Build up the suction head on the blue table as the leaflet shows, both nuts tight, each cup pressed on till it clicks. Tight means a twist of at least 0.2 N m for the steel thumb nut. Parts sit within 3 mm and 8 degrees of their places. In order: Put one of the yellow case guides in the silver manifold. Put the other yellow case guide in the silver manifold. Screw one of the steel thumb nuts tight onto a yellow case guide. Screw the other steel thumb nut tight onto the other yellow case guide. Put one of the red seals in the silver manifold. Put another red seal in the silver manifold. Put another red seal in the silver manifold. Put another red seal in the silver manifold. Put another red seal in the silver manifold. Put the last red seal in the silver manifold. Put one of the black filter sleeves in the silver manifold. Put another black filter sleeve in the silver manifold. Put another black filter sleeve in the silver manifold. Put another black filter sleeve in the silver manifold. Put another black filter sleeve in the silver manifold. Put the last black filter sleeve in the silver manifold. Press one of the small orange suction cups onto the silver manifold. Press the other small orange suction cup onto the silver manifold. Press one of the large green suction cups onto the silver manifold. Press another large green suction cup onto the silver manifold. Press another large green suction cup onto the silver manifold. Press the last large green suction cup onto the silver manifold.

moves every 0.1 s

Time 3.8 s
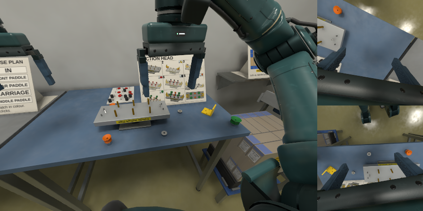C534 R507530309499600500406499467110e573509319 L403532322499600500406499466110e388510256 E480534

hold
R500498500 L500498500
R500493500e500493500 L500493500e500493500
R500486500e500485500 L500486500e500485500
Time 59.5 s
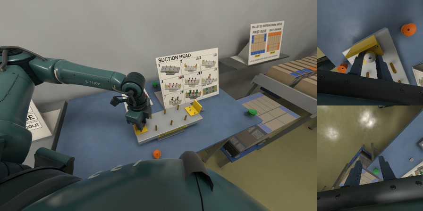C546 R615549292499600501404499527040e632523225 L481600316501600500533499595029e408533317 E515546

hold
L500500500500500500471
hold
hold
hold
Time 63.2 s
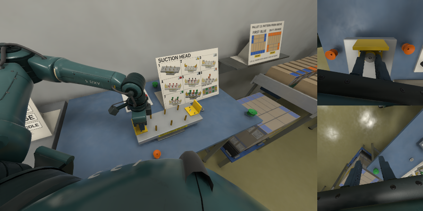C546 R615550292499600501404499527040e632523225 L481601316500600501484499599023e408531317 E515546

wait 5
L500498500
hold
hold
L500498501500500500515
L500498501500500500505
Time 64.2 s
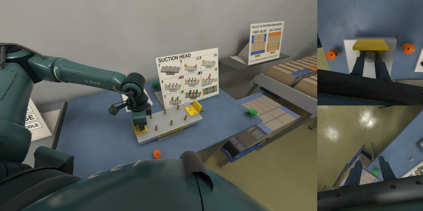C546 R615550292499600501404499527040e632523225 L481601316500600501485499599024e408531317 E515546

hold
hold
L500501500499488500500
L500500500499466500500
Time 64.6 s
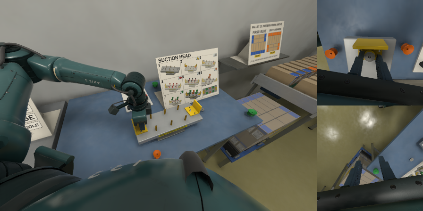C546 R615550292499600501404499527040e632523225 L481600316500600500478500597028e408531317 E515546

L500500500500451500500
L500500499500447500500e502498500
L500500499500447500500
L500500500500447500500
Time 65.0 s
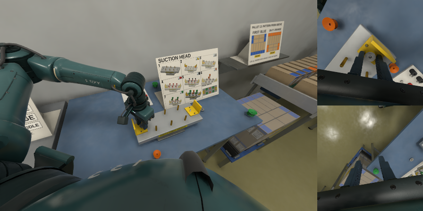C546 R615550292499600501404499527040e632524225 L481600315500600500416500554028e408531317 E515546

L500501500500447500500
L500500500500447501500e502499501
L500500500500447501500
L500500500500447500500
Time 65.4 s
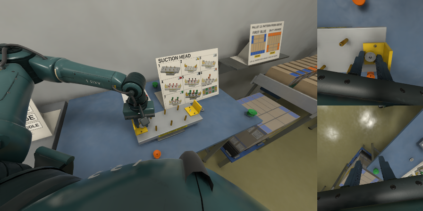C546 R615550292499600501404499527040e632524225 L482601315499600500403499477028e408531317 E515546

L500500500500447500500e500500500
L500500500500447500500
L500500500500447500500
L500500500500447500500e498500499
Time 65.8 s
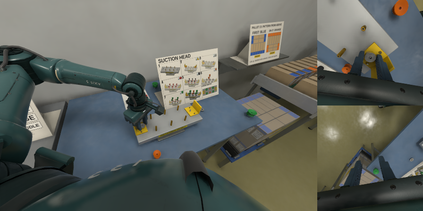C546 R615550292499600501404499527040e632524224 L482601316499600499441499419028e408533317 E515546

L500500500500447500500
L500500500500447500500
L500499500500447500500
L500500500500447500500e500498500
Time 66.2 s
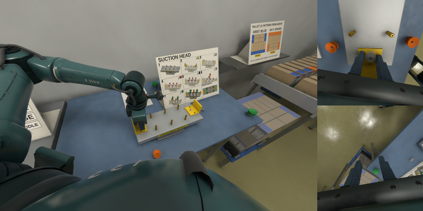C546 R615549292499600501404499527040e632523225 L482599316500600499527499404028e407532317 E515546

L500501500500447501500
L500500500500447501500
L500500500500447500500
L500500500500448500500e501499500
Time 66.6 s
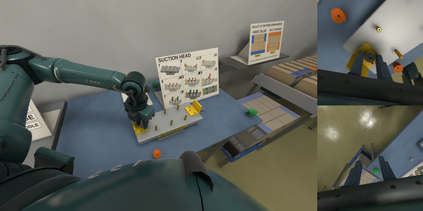C546 R615549292499600501404499527040e632523225 L482600316500600499583499445028e407532317 E515546

L500500500500447500500
L501500500500447500500
L500500500500447501500
L500500500500447501500e502498501
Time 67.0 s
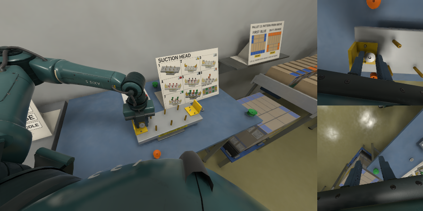C546 R615550292499600501404499527040e632523225 L481600316501600499598499522028e408533317 E515546

L500500500500447500500
L500499500500447500500
L500500500500455500500
L500500500500469500500
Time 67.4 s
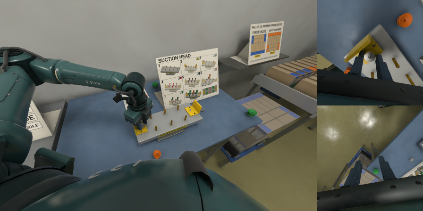C546 R615550292499600501404499527040e632524225 L481600316501600500547499588028e408533317 E515546

L500500500500482500500
hold
hold
hold
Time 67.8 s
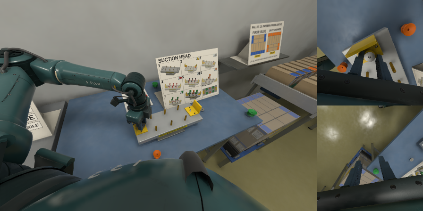C546 R615550292499600501404499527040e632524225 L481600316501600500533499595028e407534317 E515546

L500500500500500500472
hold
hold
L500500501
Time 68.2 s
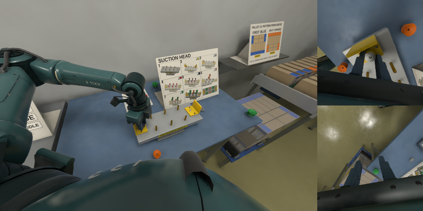C546 R615550292499600501404499527040e632524225 L481600316501600500533500595025e407534317 E515546

L500500501500512500500e501496500
L500500501500534500500
L500500501500550500500
L500500501500555500500
